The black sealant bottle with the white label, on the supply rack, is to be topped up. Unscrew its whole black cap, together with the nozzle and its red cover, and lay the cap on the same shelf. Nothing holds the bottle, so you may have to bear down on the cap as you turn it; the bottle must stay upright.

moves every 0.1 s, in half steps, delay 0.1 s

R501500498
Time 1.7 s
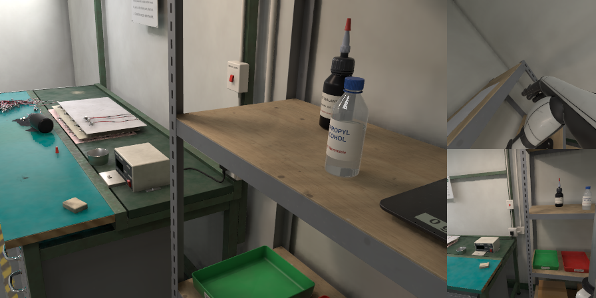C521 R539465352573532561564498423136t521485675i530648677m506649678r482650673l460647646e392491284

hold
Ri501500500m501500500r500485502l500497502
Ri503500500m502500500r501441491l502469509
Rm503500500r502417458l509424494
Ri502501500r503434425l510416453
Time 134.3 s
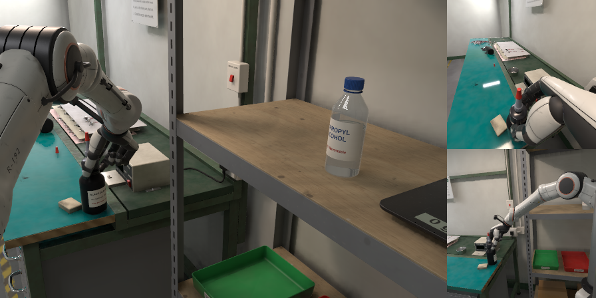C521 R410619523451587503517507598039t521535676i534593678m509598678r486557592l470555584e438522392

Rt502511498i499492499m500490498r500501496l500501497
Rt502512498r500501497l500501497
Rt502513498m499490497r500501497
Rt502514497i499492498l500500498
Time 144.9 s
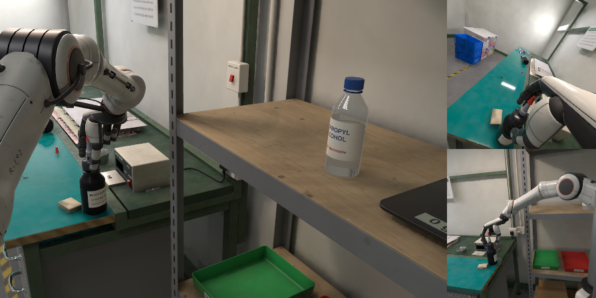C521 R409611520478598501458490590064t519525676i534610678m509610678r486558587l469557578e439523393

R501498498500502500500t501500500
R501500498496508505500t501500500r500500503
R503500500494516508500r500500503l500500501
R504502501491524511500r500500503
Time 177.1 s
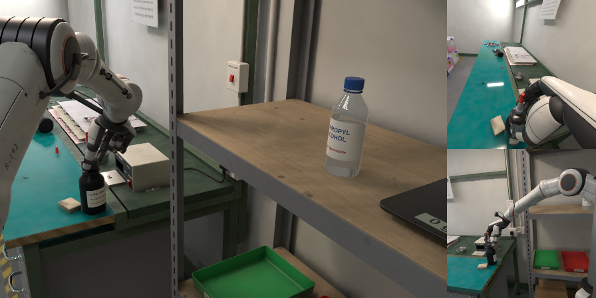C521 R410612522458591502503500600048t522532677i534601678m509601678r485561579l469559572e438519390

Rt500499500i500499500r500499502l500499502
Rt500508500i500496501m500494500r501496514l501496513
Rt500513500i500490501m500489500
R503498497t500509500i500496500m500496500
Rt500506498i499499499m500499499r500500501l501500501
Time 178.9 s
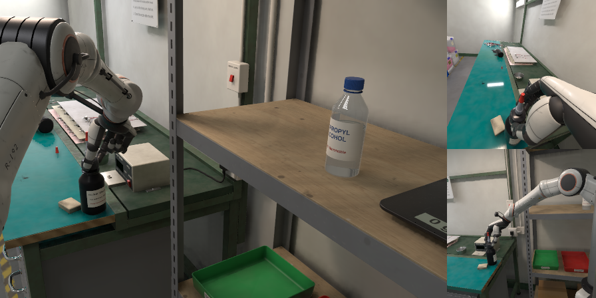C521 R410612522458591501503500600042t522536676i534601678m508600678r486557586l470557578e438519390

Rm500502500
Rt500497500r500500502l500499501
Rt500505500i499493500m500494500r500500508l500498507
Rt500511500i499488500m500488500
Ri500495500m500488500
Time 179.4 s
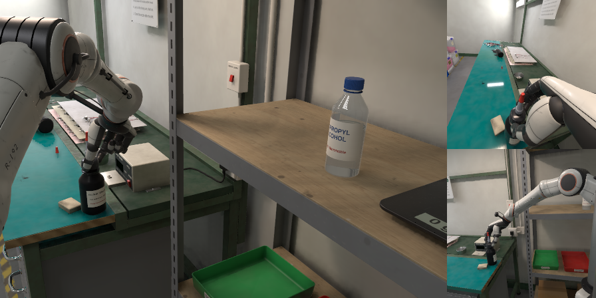C521 R410612522458591502503500600039t521537677i534597679m509596678r486557593l470555584e438519390

Rt500504499i499498499m500500499l501500500
Rt501516495i499494497m500497496r500501497l501501497
Rt502524492i498489496m500492495r500500496l501501496
Rt501517495i499490497m500492497r500500496l501500496
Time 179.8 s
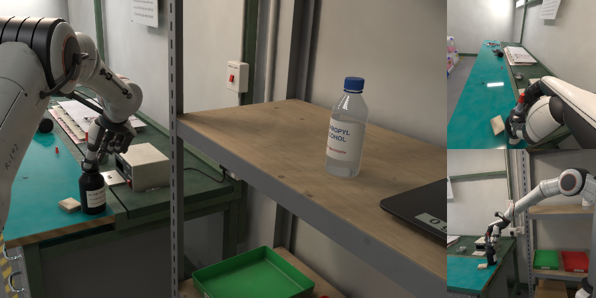C521 R410612522458591501503500600037t522539676i534598678m509597677r486557591l470556582e438519390

Rt501517496i499488498m500490498r500500496l501501496
Rt501518495i498487497m500490497r500500496
Rt502521494i498486497m500489496r499501496l500501497
Rt502522494r499501496l500500497
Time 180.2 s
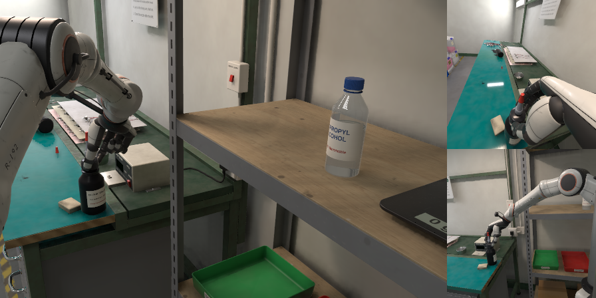C521 R410612522458591501503500600036t521539676i534597678m509596678r486557586l470557578e438519390

Rt501511498i499493499m500495499r500500499l500500499
Rt499500500i500501500m500500501r501500502l501500502
Rt500499500i500501500m500501500
Rt500499500i500502500m500502500r500500502
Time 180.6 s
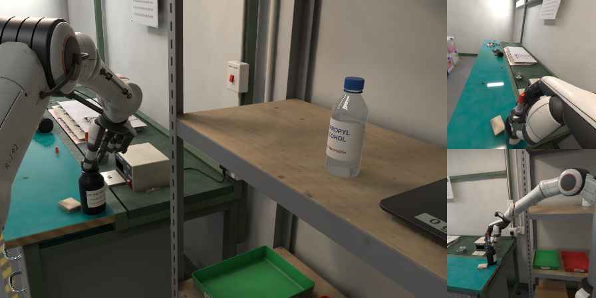C521 R410612522458591501503500600040t521537676i534599678m509597678r487557586l470557578e438519390

Rt500498500i500502500
Rt500497500i500502500m500502500
Rt500497500i500502500m500503500
hold
Rt500498500i500500499
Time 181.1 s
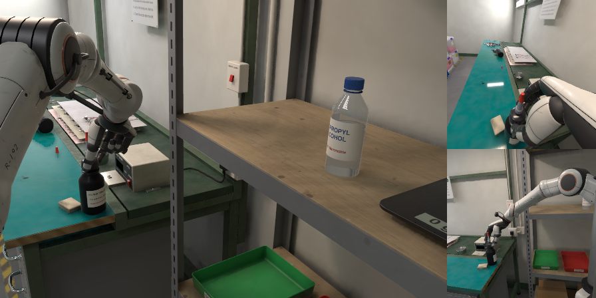C521 R410612522458591501503500600047t521534676i534602678m509601678r487557587l470557578e438519390

Ri500499500r499500503l500499502
Rt500506500i499493500m500494500r499500507l500498506
Rt500512500i499488500m500488500
Rt500511500i500495500m500487500
Rt501504499i500498499m500499499
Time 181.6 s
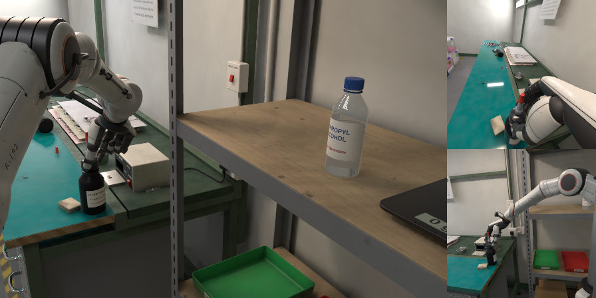C521 R410612522458591502503500600038t521536677i534596679m509595679r486557594l470556584e438519390

Rt501515495i499494497m500496496r500501496l500501497
Rt502523493i498489497m499492495r500500496l501500496
Rt501517495i498490497m500492496r500500496l501501496
Rt501518496i498488498m500491497r500500496l501501496
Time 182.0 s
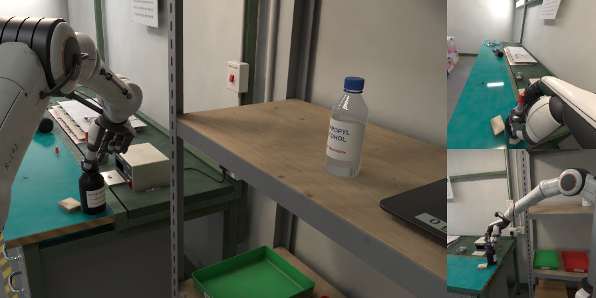C521 R410612522458591501503500600037t521539676i534597678m509596678r486557590l470556581e438519390

Rr500500496
Rt502519495m500491497r500501496l500501497
Rr500501496l500501497
Rt501510498i499494499m500495499r500500499l500500499
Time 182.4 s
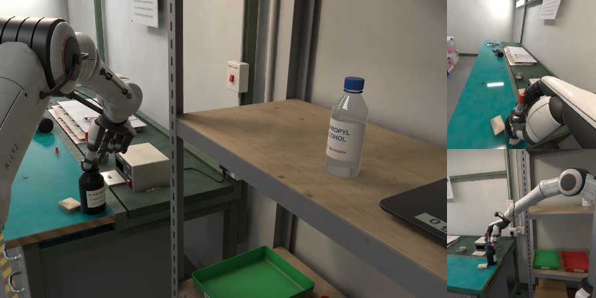C521 R410612522458591501503500600037t521538676i534597678m509596678r486558585l470558577e438519390

Rt500499500i500500499m499500500r500499502l500499502
Ri500501500m500501500
Rt500499500i500502500m500502500
Rt500498500i500502500m500502500
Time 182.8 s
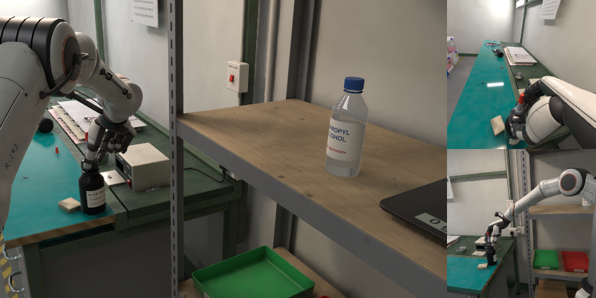C521 R410612522458591502503500600040t521536676i534599678m509597678r486557586l469557578e438519390

Rt500497500i500502500m500502500l501500500
Rt500494500i500505500m500506500r500500503l501500502
Ri500504500l501499504
Ri500501500m500502500r500500503l501498504
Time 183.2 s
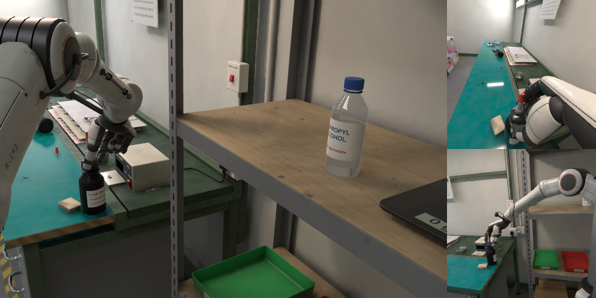C521 R410612522458591501503500600050t521532676i534603678m509602678r486557588l470557579e438519390

Rr500500503l500499503
Rr500500503l500500503
hold
Rr499500502
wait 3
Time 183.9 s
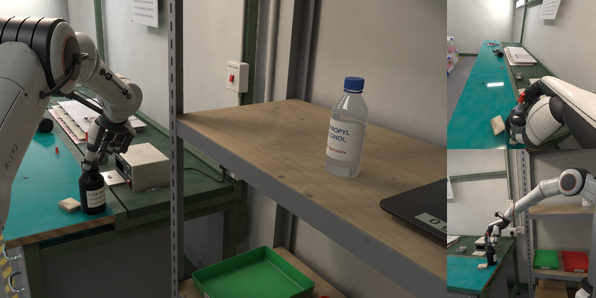C521 R410612522458591502503500600051t521530676i534603678m509603678r486557594l470556585e438519390

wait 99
R498498499
R497498500t500502500i500496500m500497500
R497498500t500508500i500490500m500491500
R500498497t500511500i500487500m500487500
Rt500511500i500493499m500488499
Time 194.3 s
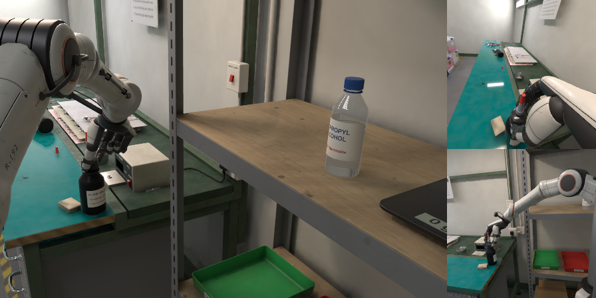C521 R409612522458591502503500600040t521535677i534595679m509596679r486557594l470556585e438519391

Rt500505499i499497499m500498499
Rt501516495i498494497m500495496r500501497l501500497
Rt502526492i498488496m500490495r500500496l501500496
Rt502527492i498486496m500488495r500500496
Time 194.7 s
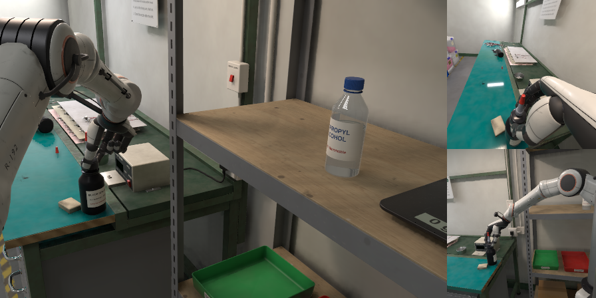C521 R409612522458591501503500600037t522537676i534595678m509596678r486557590l470556582e438519391

R500500497i498485496m499486495r500500496l501501496
R501510496t502526493r500501496
R501516493r500501496l501501497
R501500496r500501496l500501497
